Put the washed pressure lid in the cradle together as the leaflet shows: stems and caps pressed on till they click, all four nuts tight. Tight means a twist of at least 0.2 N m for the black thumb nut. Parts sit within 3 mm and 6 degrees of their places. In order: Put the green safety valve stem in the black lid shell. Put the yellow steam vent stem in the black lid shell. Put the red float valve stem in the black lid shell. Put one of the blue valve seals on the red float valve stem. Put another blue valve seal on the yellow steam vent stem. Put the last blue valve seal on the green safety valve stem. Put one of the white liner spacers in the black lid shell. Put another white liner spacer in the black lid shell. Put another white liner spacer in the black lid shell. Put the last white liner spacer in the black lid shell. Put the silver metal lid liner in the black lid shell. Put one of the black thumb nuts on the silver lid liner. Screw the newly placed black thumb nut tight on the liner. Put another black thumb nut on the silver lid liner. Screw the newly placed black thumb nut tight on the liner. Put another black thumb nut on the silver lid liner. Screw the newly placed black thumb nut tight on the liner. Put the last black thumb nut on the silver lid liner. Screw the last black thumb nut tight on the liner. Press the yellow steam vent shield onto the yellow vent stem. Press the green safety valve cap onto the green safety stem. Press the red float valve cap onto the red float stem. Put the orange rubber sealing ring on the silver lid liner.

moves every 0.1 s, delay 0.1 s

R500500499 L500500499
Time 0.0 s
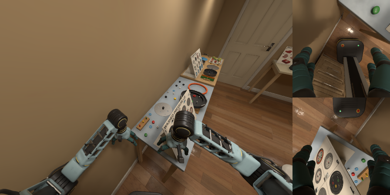C543 R527626295500600500400500506112t519434631i519566631m481566631r481434631e591599263 L464643313500600500600500494112t519566631i519434631m481434631r481566631e417615258 E503542

B499498501
B495492504
B490485509
B486477514
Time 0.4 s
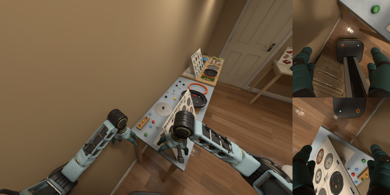C543 R528626295500600500400500506112t519434631i519566631m481566631r481434631e591599262 L464644313501600500600499494112t519566631i519434631m481434631r481566631e418615258 E503542

B482470518
B477464521
B474458524
B471452527
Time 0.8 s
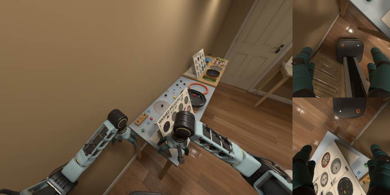C543 R528626295500600500400500506112t519434631i519566631m481566631r481434631e590599263 L464644313500600500600500494112t519566631i519434631m481434631r481566631e416615260 E503542

B469448530
B467445532
B465442534
L501499499 B464441535
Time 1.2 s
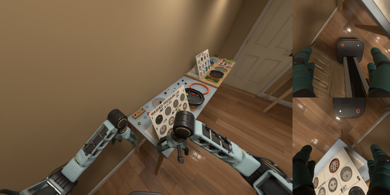C543 R527626295500600500400500506112t519434631i519566631m481566631r481434631e589599264 L464644313500600500600500494112t519566631i519434631m481434631r481566631e415615261 E503542

B464440535
B465441534
B466443533
B467446531
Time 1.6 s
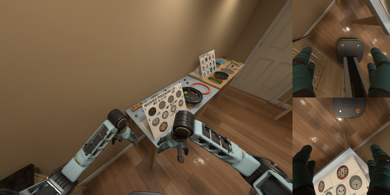C543 R527626296500600500400500506112t519434631i519566631m481566631r481434631e588600265 L464643314500600500600500494112t519566631i519434631m481434631r481566631e415615262 E503542

B469449529
B472454527
B476460524
B479466520
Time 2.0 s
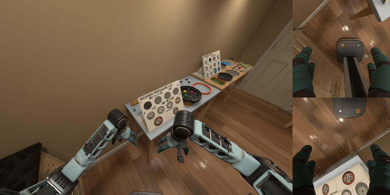C543 R527626296500600500400500506112t519434631i519566631m481566631r481434631e588600265 L463643314500600500600500494112t519566631i519434631m481434631r481566631e415615262 E503542

B483472516
B487479512
B492487508
B496494503
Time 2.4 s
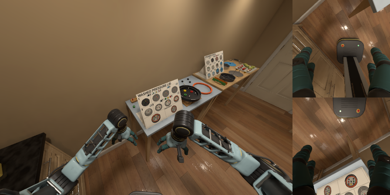C543 R527626296500600500400500506112t519434631i519566631m481566631r481434631e589600264 L463643314500600500600500494112t519566631i519434631m481434631r481566631e416615260 E503542

R497499500
hold
hold
hold
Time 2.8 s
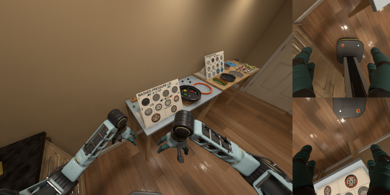C543 R527626296500600500400500506112t519434631i519566631m481566631r481434631e591599263 L464644313500600500600500494112t519566631i519434631m481434631r481566631e418615258 E503542

hold
hold
hold
hold
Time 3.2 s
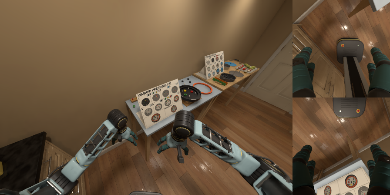C543 R527626295500600500400500506112t519434631i519566631m481566631r481434631e590599263 L464643313500600500600500494112t519566631i519434631m481434631r481566631e417615259 E503542

L499491499e488492510
L498481498500501500500e477483520
L495467497500506500500e465471532
L493455496500512500500e460460538
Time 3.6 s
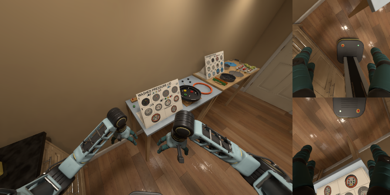C543 R527626295500600500400500506112t519434631i519566631m481566631r481434631e591599263 L463640313500600500600500493112t519566631i519434631m481434631r481566631e414613261 E503542

L490443495499520500500e459449542
L489434493499526500500e462441541
L488428493499531500500e467436537
L487426493498533500500e472434531
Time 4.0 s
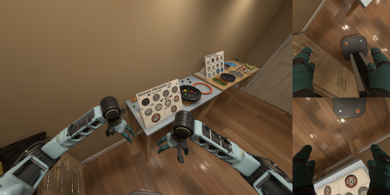C543 R527626295500600500400500506112t519434631i519566631m481566631r481434631e591599263 L461620312500600501595501469112t519566631i519434631m481434631r481566631e401597275 E503542

L487425493498533500500e477433525
L487426492498531500500e481434518
L488430492499527500500e486438512
L489438493499521499500e488445505
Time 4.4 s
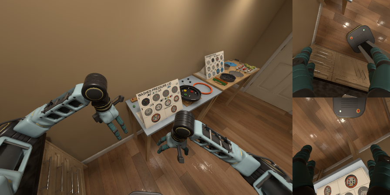C543 R527626295500600500400500506112t519434631i519566631m481566631r481434631e591600263 L456595310500600501576501435112t519566631i519434631m481434631r481566631e392574284 E503542

L492451494499513499500e492458502
L495465495e497469501
L498479496499503500500e499482501
hold
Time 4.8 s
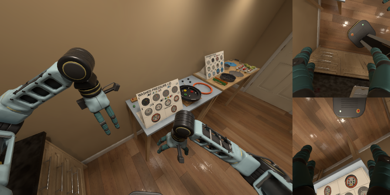C543 R527626295500600500400500506112t519434631i519566631m481566631r481434631e591599263 L454579309501600501566500425112t519566631i519434631m481434631r481566631e389558286 E503542

hold
L500499499
hold
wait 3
L501499498
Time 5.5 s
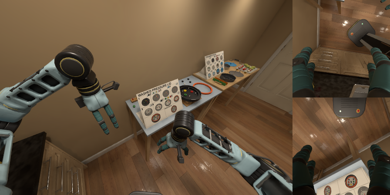C543 R527626295500600500400500506112t519434631i519566631m481566631r481434631e591600263 L453577308501600500565499424112t519566631i519434631m481434631r481566631e389556285 E503542

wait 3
L500500498
B503496500
B508490501
B513483503
